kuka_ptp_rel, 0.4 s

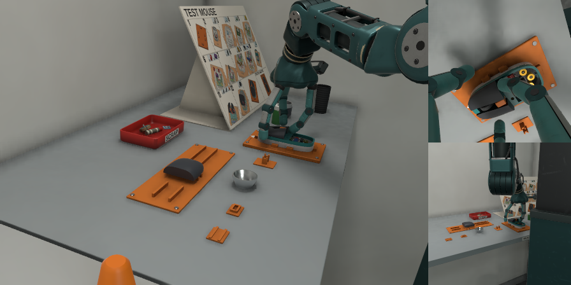R joints 69 -3 102 -16 -65 -161, 166 -325 42, -8 3 -100, -5 100 4, 71, tips 0 -46 152, 5 3 153, -68 39 153. Torso joints 813. Base. Camera 408 441 307, -9 -92 -38, -99 7 8

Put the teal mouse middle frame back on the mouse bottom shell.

PTP_REL {A1 0.14, A2 -0.21, A3 0.34, A4 0.12, A5 -0.02, A6 -0.15}
GRIP(78.0)
SET_index({index_x 7.3, index_y 4.3, index_z -1.7})
